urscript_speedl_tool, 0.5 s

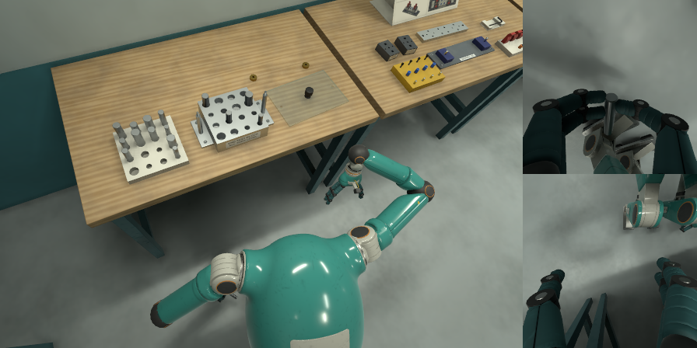R 438 1124 461, 5 94 -34, -99 0 -15, 126, tips 0 -75 146, 12 74 147, -12 74 147. L -51 1653 141, 15 99 -8, 51 -1 86, 10, tips 0 15 128, 12 -12 130, -12 -12 130. Base. Camera 1771, 7 89 44, 100 -8 0

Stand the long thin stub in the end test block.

speedl(in_tool([0.000, 0.000, 0.000, 0.00, 0.00, 0.00]), a=5) # right
rq_move(0) # right
set_thumb([0.000, 0.000, 0.000]) # right
set_index([0.000, 0.000, 0.000]) # right
set_middle([0.000, 0.000, 0.000]) # right
speedl(in_tool([0.047, -0.021, -0.040, 0.04, -0.01, 0.13]), a=5) # left
rq_move(255) # left
set_thumb([0.000, 0.000, 0.000]) # left
set_index([0.000, 0.000, 0.000]) # left
set_middle([0.000, 0.000, 0.000]) # left
set_base([0.000, 0.000, 0.000])
